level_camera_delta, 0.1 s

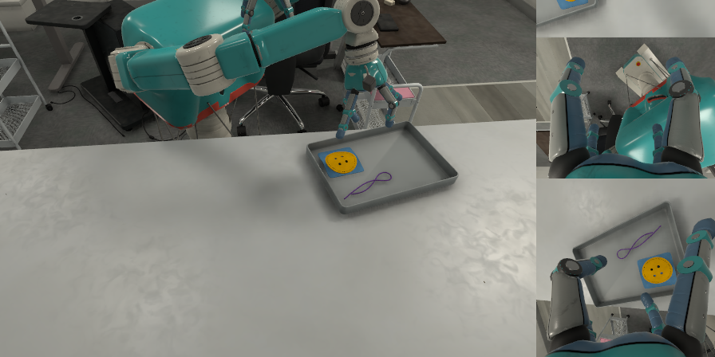R 210 473 599, 26 92 -29, -59 39 70, 70, tips 0 -41 122, 96 0 109, 0 42 122, -94 0 110. L -6 359 812, 0 100 0, -65 0 -76, 126, tips 0 73 123, 73 0 123, 0 -73 123, -73 0 123. Camera 621, -1 74 68, 100 1 0

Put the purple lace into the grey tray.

done
